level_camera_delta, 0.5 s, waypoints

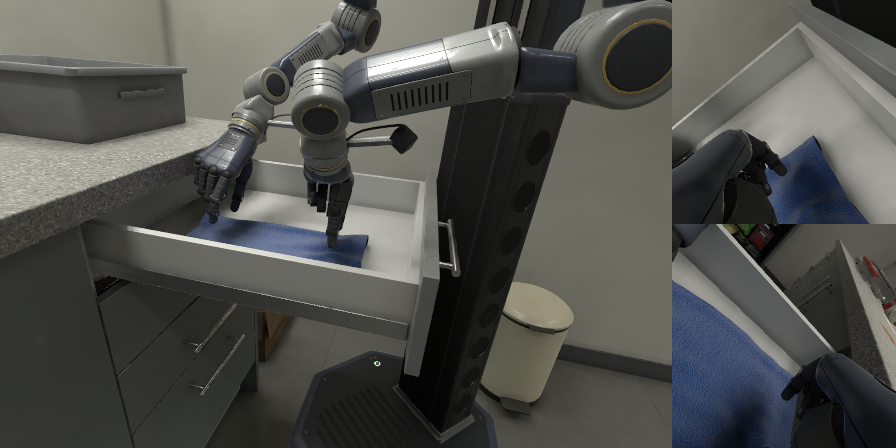R -181 255 594, -19 98 -1, -27 -7 -96, 34, tips 15 13 125, 15 80 125, 6 44 74, -10 40 66, -21 39 60. L 17 254 538, -1 100 -4, -15 -4 -99, 34, tips 15 -13 125, 15 -81 126, 6 -44 74, -10 -40 66, -21 -39 60. Camera 1067, 3 41 91, 100 -7 0

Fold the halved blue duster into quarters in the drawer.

R539493506492522492490t500507500i500492500m499500500r500500499l500500500 L503495490501479500490t500492499i500508499m500500500r500500500l500500500
